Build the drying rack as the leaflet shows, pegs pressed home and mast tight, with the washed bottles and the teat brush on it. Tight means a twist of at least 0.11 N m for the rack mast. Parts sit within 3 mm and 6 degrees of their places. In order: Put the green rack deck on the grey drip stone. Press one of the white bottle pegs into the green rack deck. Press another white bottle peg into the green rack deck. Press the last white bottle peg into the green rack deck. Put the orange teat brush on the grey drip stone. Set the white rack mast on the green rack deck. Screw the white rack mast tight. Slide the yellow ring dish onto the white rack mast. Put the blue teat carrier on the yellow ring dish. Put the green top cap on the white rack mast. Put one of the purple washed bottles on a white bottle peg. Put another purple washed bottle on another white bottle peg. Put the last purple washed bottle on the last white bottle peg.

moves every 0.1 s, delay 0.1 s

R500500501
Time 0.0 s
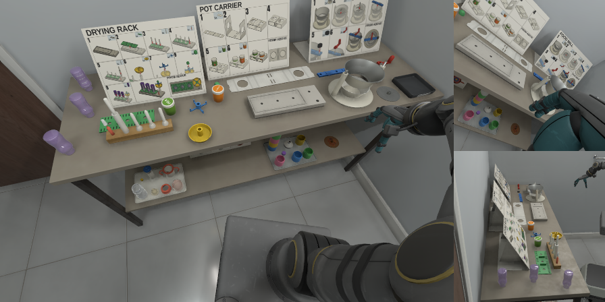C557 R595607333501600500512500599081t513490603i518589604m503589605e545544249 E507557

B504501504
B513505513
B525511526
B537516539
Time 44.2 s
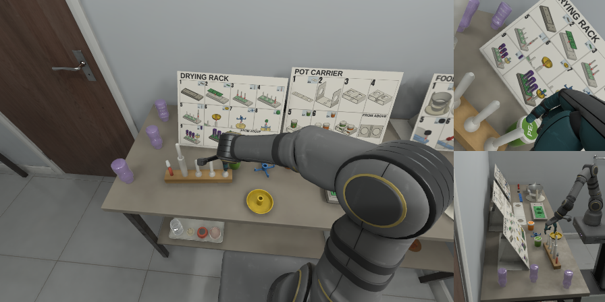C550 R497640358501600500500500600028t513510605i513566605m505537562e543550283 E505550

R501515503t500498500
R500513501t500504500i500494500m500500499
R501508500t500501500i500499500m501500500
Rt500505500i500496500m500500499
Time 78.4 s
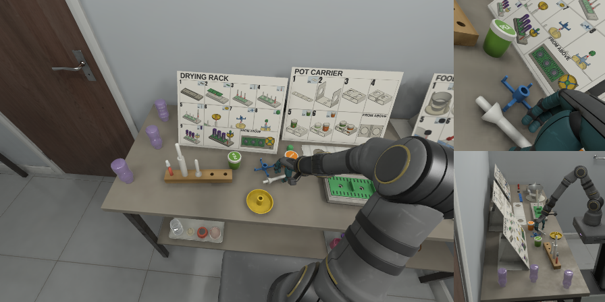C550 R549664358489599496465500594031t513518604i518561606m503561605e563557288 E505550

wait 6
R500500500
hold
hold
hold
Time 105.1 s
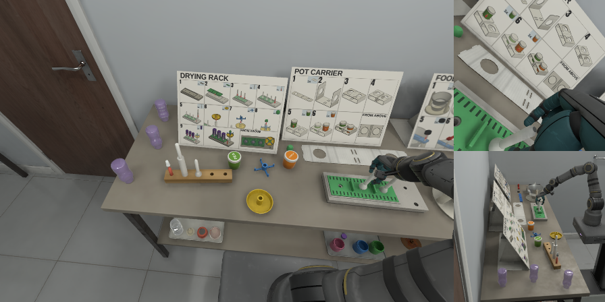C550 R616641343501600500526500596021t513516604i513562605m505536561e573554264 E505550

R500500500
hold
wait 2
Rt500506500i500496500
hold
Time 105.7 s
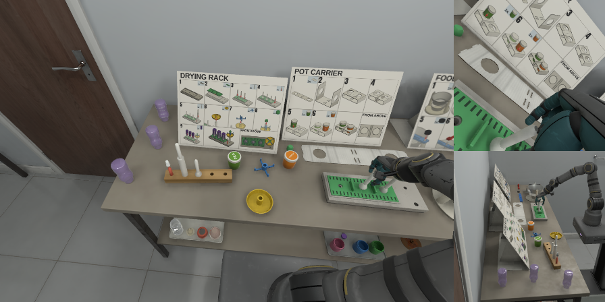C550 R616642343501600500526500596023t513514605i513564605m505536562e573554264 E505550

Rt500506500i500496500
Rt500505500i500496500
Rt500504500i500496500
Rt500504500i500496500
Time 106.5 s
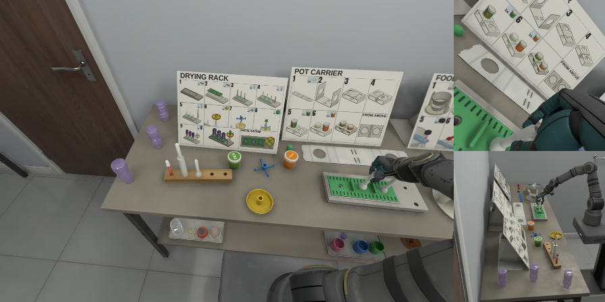C550 R616642343501600500526500596007t513526605i513555605m505536562e573554264 E505550

Rt499505500i500496500
Rt499505500i500496500
Rt499505500i500495500
Rt501505498i501495498
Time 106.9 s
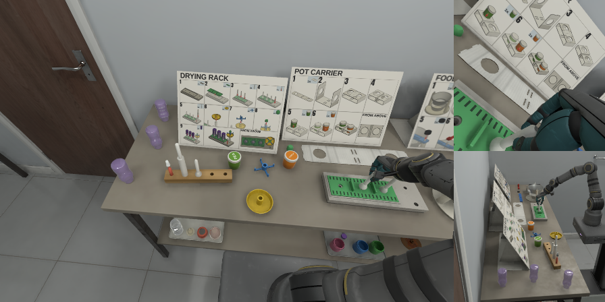C550 R616641343501600500526500596001t512530605i513551606m505536562e573554264 E505550

Rt502517493i503484493m500500498
Rt503527486i505474486m500500497
Rt504530484i506472485
Rm500500497
hold
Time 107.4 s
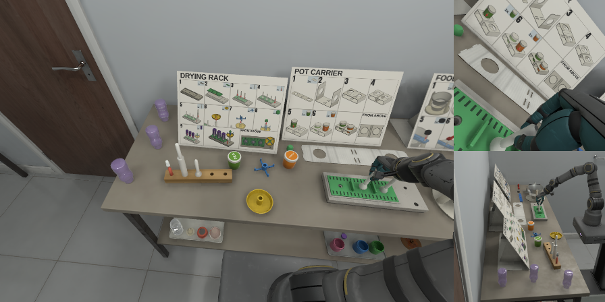C550 R616642343501600500526500596000t513532604i513550605m505537560e573554264 E505550

Ri506472485m500500497
hold
hold
R500501501m500500498
R500504501
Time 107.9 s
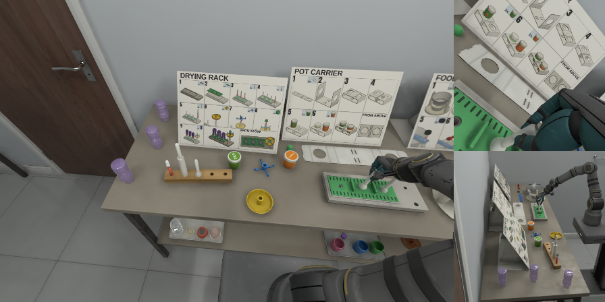C550 R616642343501600500526500596000t513532604i513550605m505537556e573554264 E505550

R500507500
R500509500t504528485m500500498
R500509500
hold
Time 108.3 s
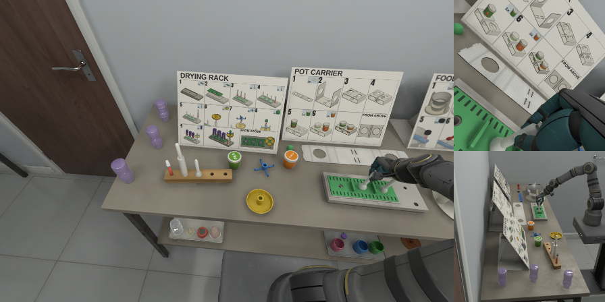C550 R616643343501600500526499596000t513533604i513550605m505537554e574555264 E505550

R500507500m500501499
R500507500
hold
R500507500
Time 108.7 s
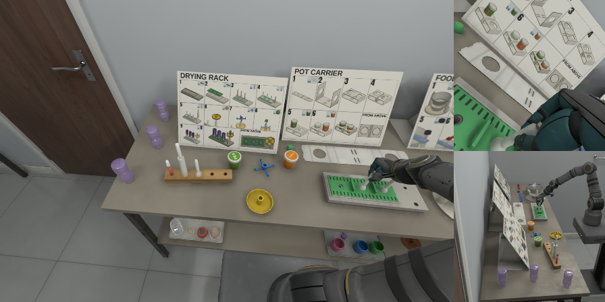C549 R617645343501600500527499596000t513533604i513550605m505538553e575556264 E505550

hold
R499507500
R499508500
hold
R500508500
hold
R500509500
hold
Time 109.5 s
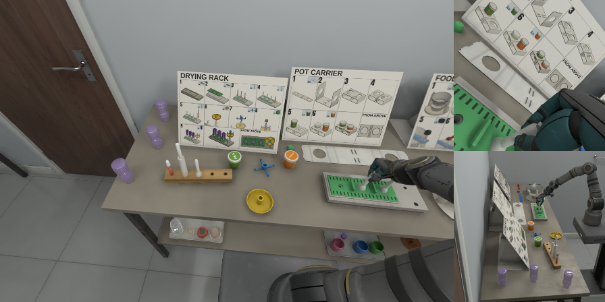C549 R617645343501600501527499596000t513533604i513550605m505538553e576556265 E505550

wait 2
R500501501t502515494i503485494
R499502500t500501500i500499500
Rt500499500i500501500
Rt500499500i499502500
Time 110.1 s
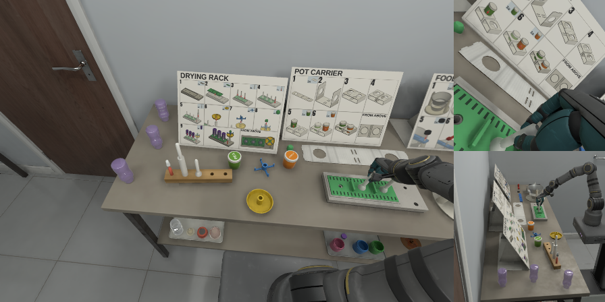C549 R617645343501600500527500596001t513531604i513552605m505538553e575556264 E505550

R500498500t500499500i500502500
R500491501t500498500i500502500
R500482501500500501500t500489500i500509500m500499503
R500476501t500484500i500514500m500498504
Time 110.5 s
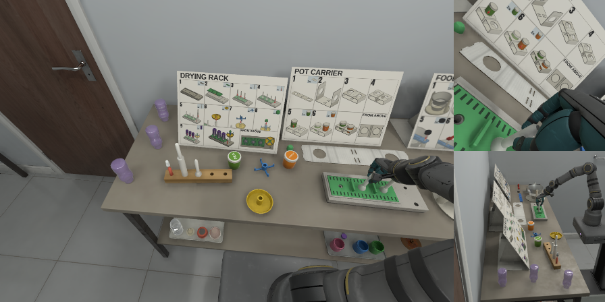C550 R616643343501600500526500596005t513529604i513554605m505538553e573554264 E505550

R500472501499500501500i500510500m500499506
R500473501m500500505
R500481500m500501505
hold
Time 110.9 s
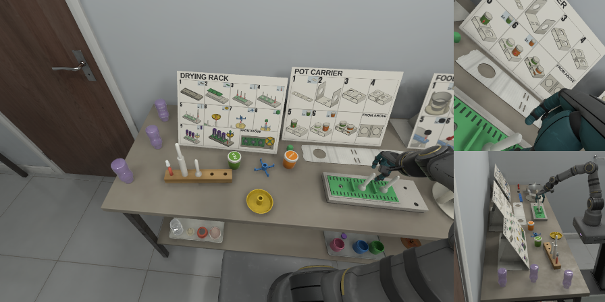C550 R616633343500600499526501596024t513514604i513566605m505536560e569552263 E505550

R501497500m500500502
hold
hold
hold
R495499501500499500500
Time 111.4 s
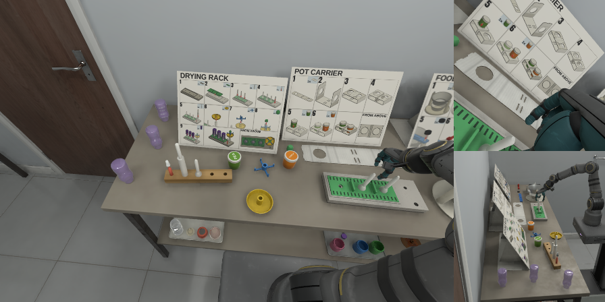C550 R616633343500600499526501596025t513513604i513566605m505537562e569552263 E505550

R489497502500498500500
R480495503500497500500
R472493504501496500500
R463491504501495500500
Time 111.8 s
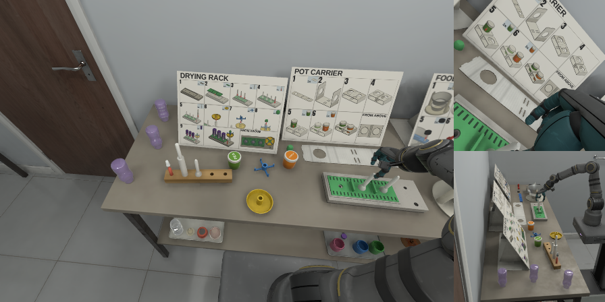C550 R611631344500600500523500597025t513513604i513566605m505537562e565550263 E505550

R455490505501494500500
R448491506500493500500
R443493507500493500500
R441496506500493500500
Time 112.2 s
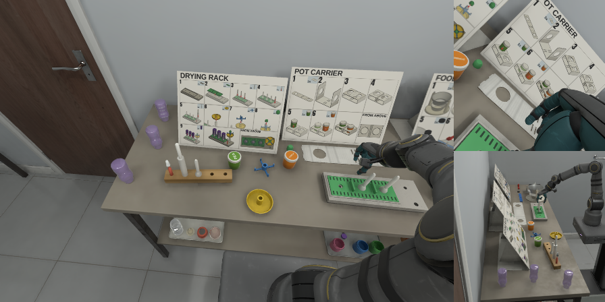C550 R594628345500600501516499599025t513513604i513566605m505537562e552546263 E505550

R441499506500493500500
R442501506500493500500
R442501506500494501500
R443500506500494501500e453506499
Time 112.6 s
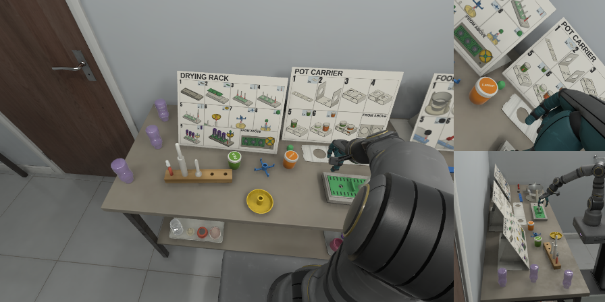C549 R572628348501600501508499600025t513513604i513566605m505537562e534546266 E505550

R443500506500494501500
R443500506500494500500
R443500506500494500500e466509490
R443500505500494501500
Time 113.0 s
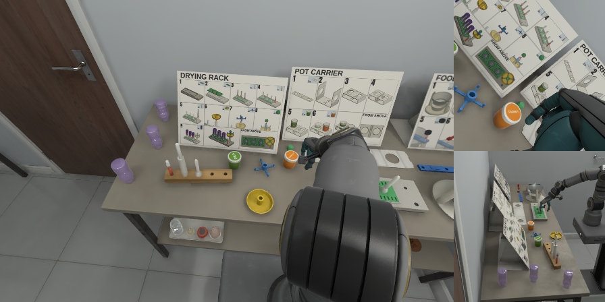C550 R552628350501600501501499600025t513513604i513566605m505537562e520549264 E505550

R442500506500494501500
R442500506500494501500e476510488
R441500507500494500500
R441500507500494500500
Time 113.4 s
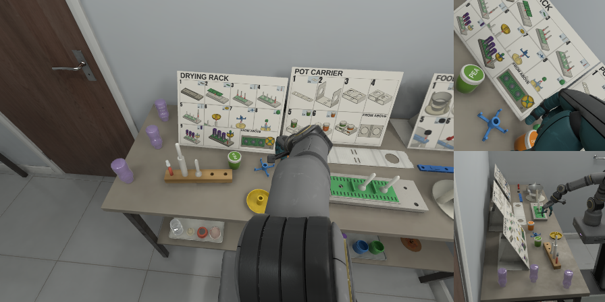C549 R532628352501600501494499600025t513513604i513566605m505537562e511552260 E505550

R441501507500493501500e480511492
R441501506500493501500
R441501506500494501500
R441500506500494500500
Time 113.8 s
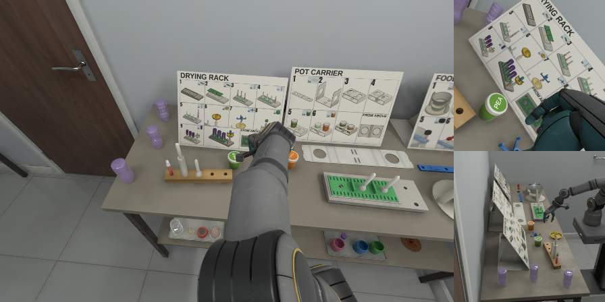C549 R512629354501600501486499599025t513513604i513566605m505537562e504556257 E505550

R442500506500494500500
R443500506500494501500e482514498
R444500506500494501500
R447500505500494501500
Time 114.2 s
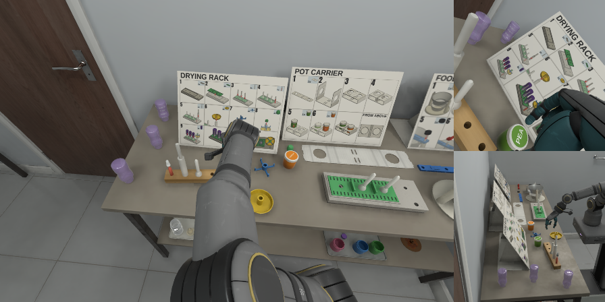C549 R494629356501600501480500598025t513513604i513566605m505537562e497561256 E505550

R452501505500494501500
R460505504
R466509504
R474512503500499500500
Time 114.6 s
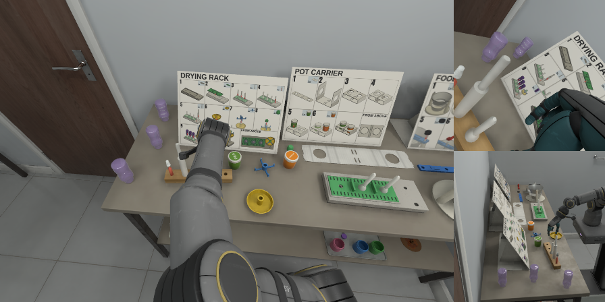C549 R478631358500600500475500597025t513513604i513566605m505537562e493566258 E505550

R480513502
R487511502
R492508501
R496505501
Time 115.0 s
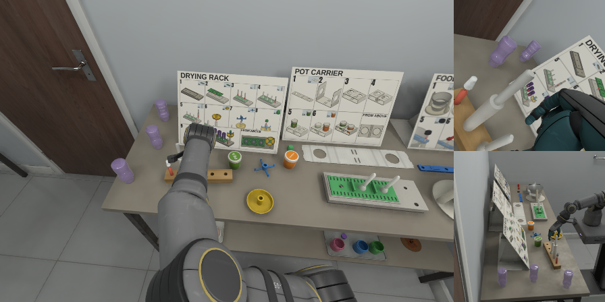C549 R473634358501600500475500597025t513513604i513566605m505537562e490569259 E505550

hold
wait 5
R502499501
hold
hold
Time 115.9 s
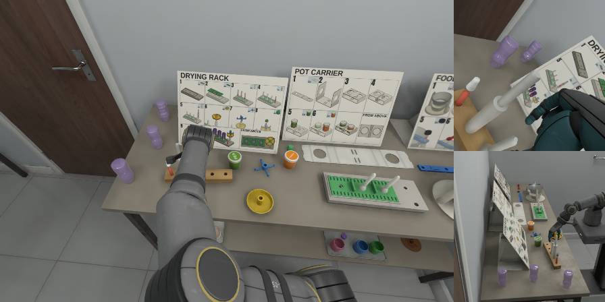C549 R472635358501600501475500597025t513513604i513566605m505537562e490569259 E505550

R501501501
R501504501
R501508501
R502512501
R502516501
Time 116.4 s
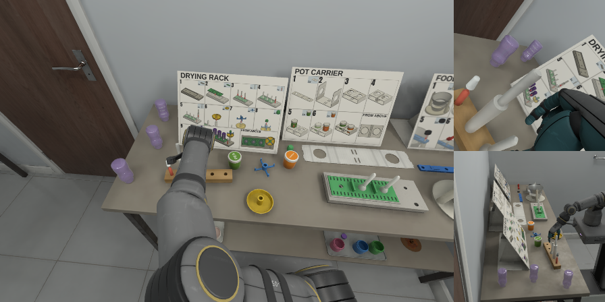C549 R472637359501600501475500597025t513513604i513566605m505537562e490569260 E505550

R502518502e496505505
R502518502
R502516501
R502512501
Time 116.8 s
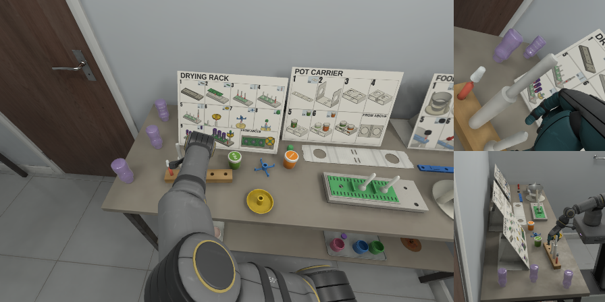C549 R473642359501600500475500597025t513513604i513566605m505537562e488571262 E505550

R501509501
hold
hold
hold
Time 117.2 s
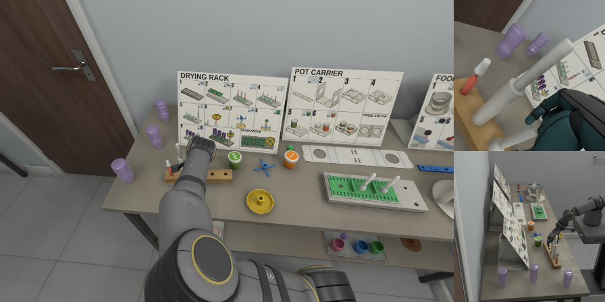C549 R473646359501600501475500597025t513513604i513566605m505537562e488571262 E505550

hold
R500499499
hold
R500499499
hold
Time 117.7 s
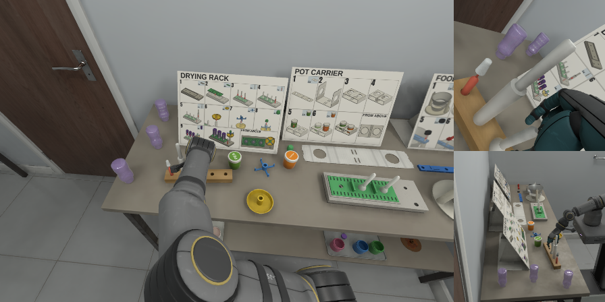C549 R473645359501600501475500597025t513513604i513566605m505537562e488571262 E505550

R501499500
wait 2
Rt500505500i500495500
hold
Rt500505500
Rt500504500i500496500
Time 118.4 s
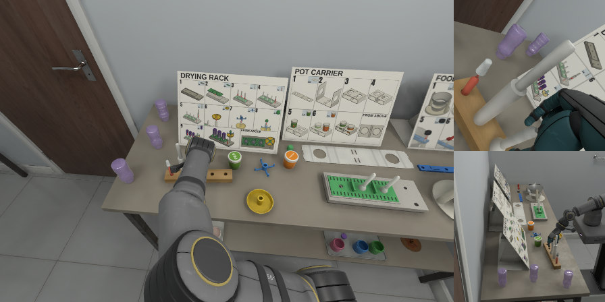C549 R473645359501600501475500597019t513517604i513561605m505537562e488571262 E505550

Rt500504500i500496500
Rt500504500i500496500
Rt500504500i500496500
Rt500504500i500496500
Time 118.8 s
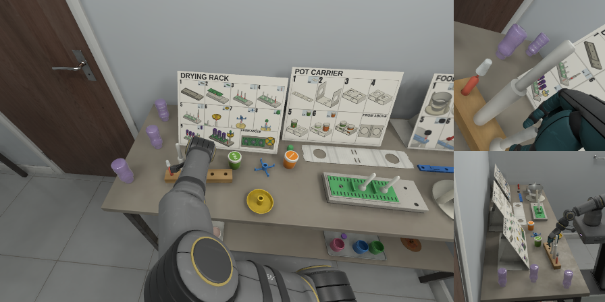C549 R473645359501600501475500597012t513522604i513557605m505536562e488571262 E505550

Rt500504500i500496500
Rt500504500i500495500
Rt500504500i500495500
Rt500504500i500495500
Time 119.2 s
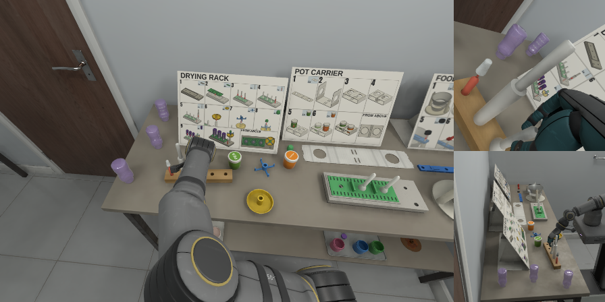C549 R473645359501600501475500597006t513526604i513552605m505536562e488571262 E505550

Rt499504500i500495500
Rt500501500i500498500
Rt501512496i502488495m500500499
Rt503523490i505477489m500500497
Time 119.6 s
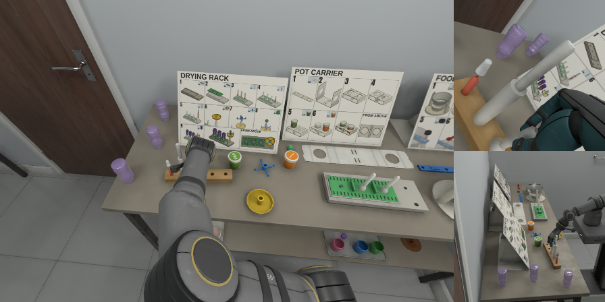C549 R473645359501600501475500597002t513528605i513549606m505536562e488571262 E505550

Rt504530484i506472483
Rm500500497
Rt503529485i506471483m500500497
Rt504529485
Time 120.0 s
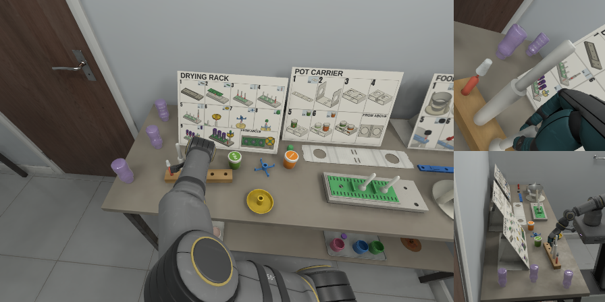C549 R473645359501600501475500597000t513530604i514548605m505537558e488571262 E505550

Rm500500497
hold
hold
R501498500m500500498
R501497500
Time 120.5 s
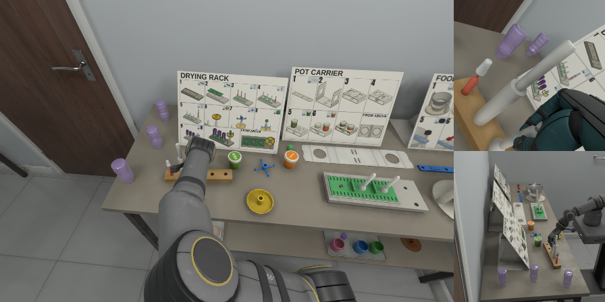C549 R473645359501600501475500597000t513530604i514548605m505537556e488571262 E505550

R501496500
R500495500m500501498
R500495501
R500495501
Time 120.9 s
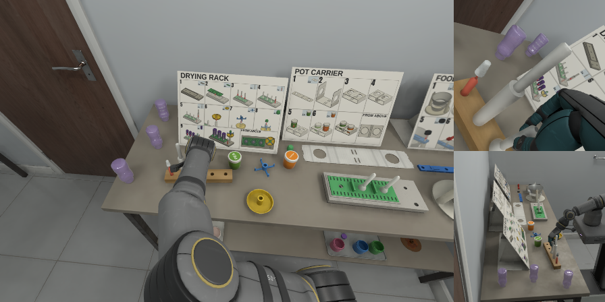C549 R473644359501600501475500597000t513530604i514548605m505538553e488571261 E505550

hold
R501498500
hold
hold
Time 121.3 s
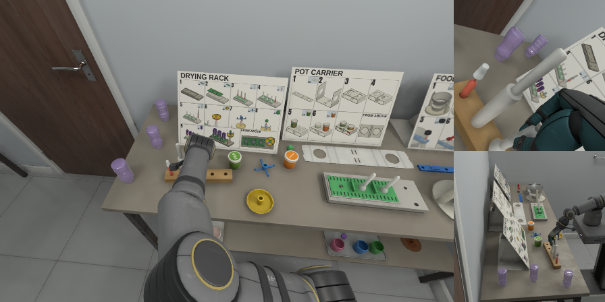C549 R472643359501600501475500597000t513530604i514548605m505538553e488571261 E505550

hold
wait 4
R501496501
R501492500
R501486500
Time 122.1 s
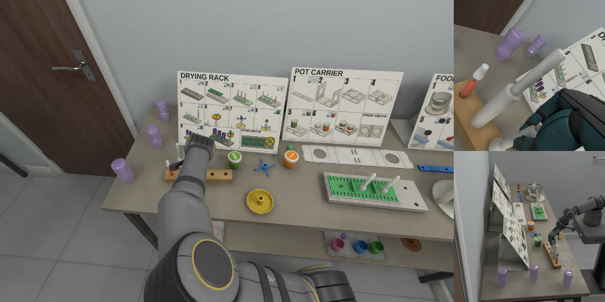C550 R473642359501600501475500597000t513530604i514548605m505538553e489571261 E505550

R502481500
R504475500
R508471500
R519473499500502500500
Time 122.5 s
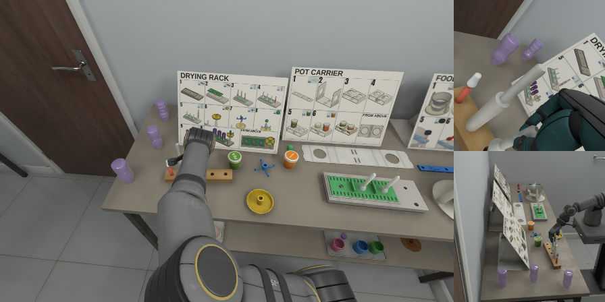C550 R474633359500600501475499597000t513530604i514548605m505538553e490569259 E505550

R532480498500504500500
R544488497500506500500e512487494
R552495496500506500500t506530485i506472484
R557498495500507500500e515486497
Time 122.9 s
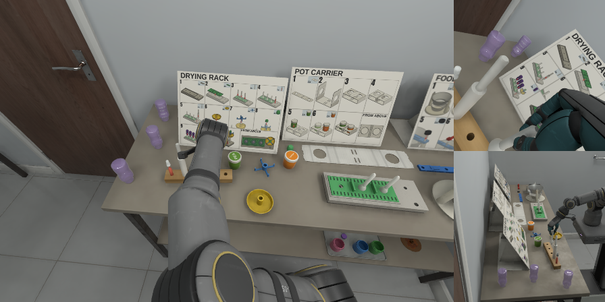C549 R486629358500600501480499598000t513530604i514548605m505538553e494564257 E505550

R560500495499507500500
R561500494499507500500
R562500494499507500500e516487502
R561500494500507500500
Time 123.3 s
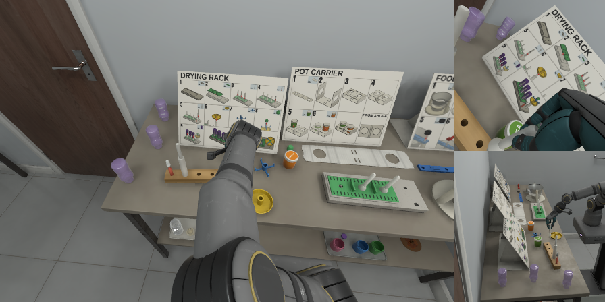C549 R509629355500600500489500599000t515530604i513548605m505538553e501558257 E505550

R560499495500508499500
R560499495500508500500t502529485
R560499495499507499500e516490508
R561499494499507500500
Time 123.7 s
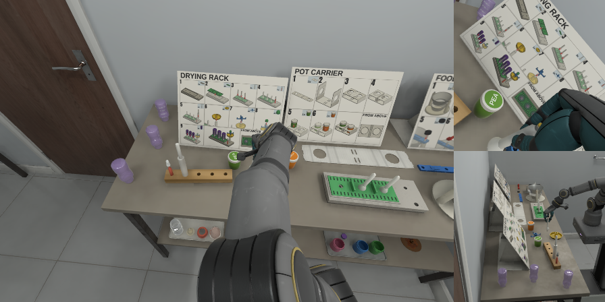C549 R529629353500600500498500600000t515530604i513548605m505538553e507554259 E505550

R561499494500507499500e517491511
R560499494500508500500
R560499494500508500500
R559499494500507500500e524491513
